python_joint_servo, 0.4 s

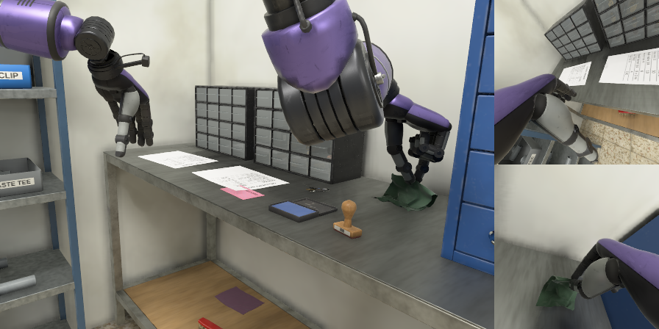R joints 13 23 11 84 -19 -78 62, 693 -842 961, 3 -13 -99, 28 -95 14, 0, tips 27 71 216, 29 95 218, 12 78 110, -18 75 98, -39 73 89. L joints 63 13 -92 87 25 -75 85, 764 -25 1008, 0 0 -100, -100 0 0, 168, tips 26 19 216, 37 -182 218, 7 -183 219, -22 -184 213, -49 -181 180. Torso joints 794. Camera -349 -502 1207, 97 11 -22, 11 -99 1
right.servo_j([0.218, 0.400, 0.187, 1.464, -0.340, -1.366, 1.077])
right.gripper.move(0.000)
right.move_thumb(0.027, 0.071, 0.216)
right.move_index(0.029, 0.095, 0.218)
right.move_middle(0.012, 0.078, 0.110)
right.move_ring(-0.018, 0.075, 0.098)
right.move_little(-0.039, 0.073, 0.089)
left.servo_j([1.091, 0.233, -1.601, 1.525, 0.444, -1.306, 1.479])
left.gripper.move(0.168)
left.move_thumb(0.026, 0.019, 0.216)
left.move_index(0.037, -0.182, 0.218)
left.move_middle(0.007, -0.183, 0.219)
left.move_ring(-0.022, -0.184, 0.213)
left.move_little(-0.049, -0.181, 0.180)
torso.move(0.794)

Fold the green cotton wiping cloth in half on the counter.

right.servo_j([0.168, 0.379, 0.114, 1.538, -0.585, -1.389, 1.212])
right.gripper.move(0.001)
right.move_thumb(0.028, 0.088, 0.210)
right.move_index(0.031, 0.080, 0.213)
right.move_middle(0.012, 0.079, 0.110)
right.move_ring(-0.018, 0.076, 0.097)
right.move_little(-0.038, 0.073, 0.089)
left.servo_j([1.091, 0.234, -1.601, 1.527, 0.441, -1.305, 1.481])
